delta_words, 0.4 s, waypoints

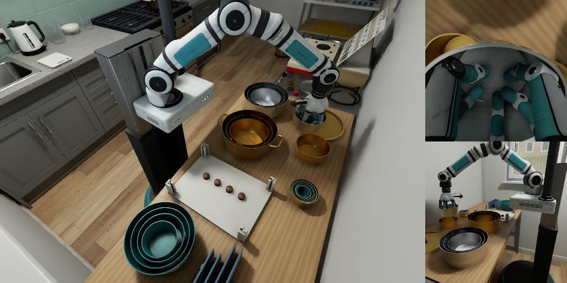R 421 682 739, 2 100 3, 73 -4 69, 23, tips 0 -27 145, 25 -3 145, 6 14 141, -7 14 143, -25 -8 146. Base. Camera 835, -2 74 67, 100 3 0

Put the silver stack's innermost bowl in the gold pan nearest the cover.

R right 32 down 42 near 66 tipnear 2 tipleft 2 open 31t500481502i513501502m506513503r494513503l486501502 B500500500
